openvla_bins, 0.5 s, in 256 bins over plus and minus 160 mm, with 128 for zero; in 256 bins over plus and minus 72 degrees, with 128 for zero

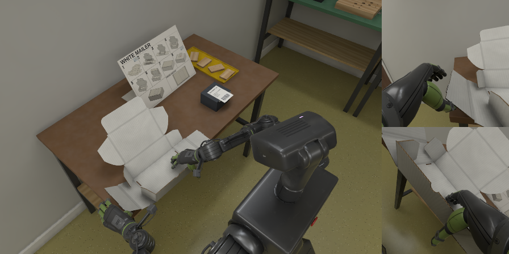R -24 193 1298, -2 64 77, -91 -33 25, 96, tips 16 -16 121, 21 106 124, 3 110 124, -13 106 122, -28 104 102. L -272 301 1105, -19 -1 98, 86 48 17, 75, tips 14 -1 124, 21 -91 125, 4 -91 125, -12 -91 122, -28 -93 108. Base. Camera 1984, 0 -65 -76

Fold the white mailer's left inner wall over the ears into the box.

128 128 128 128 128 128 244 128 131 129 128 128 128 129 124 129 128 128 128 128 128 128 119 99 151 141 174 107 255 129 141 126 128 120 128 128 118 128 128 120 128 128 121 124 128 128 128
